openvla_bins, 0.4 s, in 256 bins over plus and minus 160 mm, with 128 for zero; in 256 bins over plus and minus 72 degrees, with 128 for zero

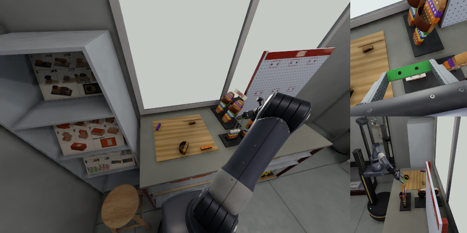R 482 1 822, -13 17 98, 98 -15 15, 85. Base. Head -12 43. Camera 843, 0 -73 -68

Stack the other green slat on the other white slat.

127 138 138 129 128 128 171 128 128 128 128 128
